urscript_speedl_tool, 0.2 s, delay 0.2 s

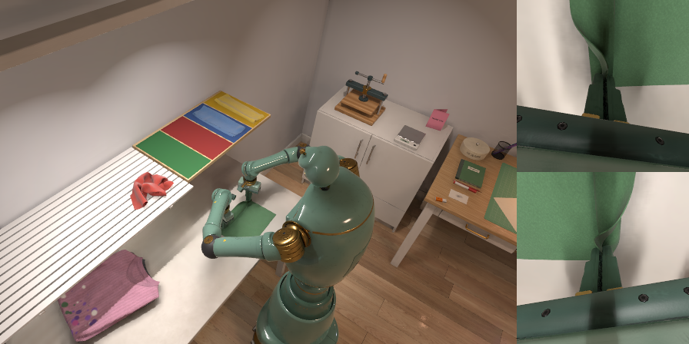R 62 1474 1283, 1 100 -6, -94 3 35, 2. L -59 1475 1102, 4 100 1, 68 -2 -73, 2. Base. Camera 2302, 5 70 71, 100 -8 0

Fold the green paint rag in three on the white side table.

speedl(in_tool([0.011, -0.033, 0.034, 0.04, -0.02, -0.61]), a=5) # right
rq_move(251) # right
speedl(in_tool([0.013, 0.033, 0.035, -0.02, -0.01, 0.60]), a=5) # left
rq_move(253) # left
set_base([0.000, 0.000, 0.00])
